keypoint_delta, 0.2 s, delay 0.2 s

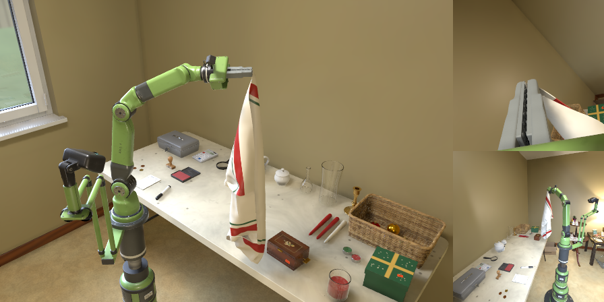R 90 323 1197, 98 -8 -16, -10 50 -86, 2. Camera 1153, 0 45 89, 100 0 0

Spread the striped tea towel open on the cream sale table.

R517505478498492492494491482
